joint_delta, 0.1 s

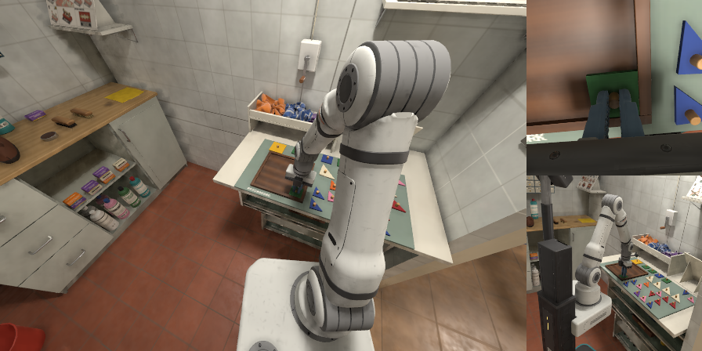R joints -6 22 128 0 30 26, 459 44 37, 0 0 -100, -34 -94 0, 10. Torso joints 455. Base. Camera 1 156 662, 64 5 -76, 8 -100 0

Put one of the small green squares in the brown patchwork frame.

R501500501499499500511 B500500500
